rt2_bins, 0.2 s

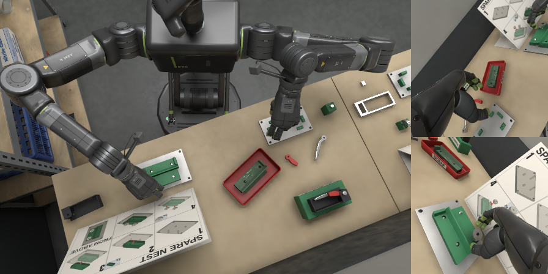R 510 -137 59, 0 0 -100, 63 77 0, 42, tips 15 18 124, 23 75 125, 6 75 125, -10 40 66, -21 39 59. L 330 246 192, 0 0 -100, -100 7 0, 52, tips 15 -13 124, 23 -80 125, 6 -81 125, -10 -41 66, -21 -39 59. Base. Camera 574 45 1009, -23 0 -97, -1 100 0

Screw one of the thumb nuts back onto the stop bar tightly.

0 128 128 128 128 128 190 143 128 128 128 128 128 128 128 128 128 128 128 128 128 128 128 128 128 128 128 128 128 118 128 128 128 128 128 128 128 128 128 128 128 128 128 128 128 128 128 128
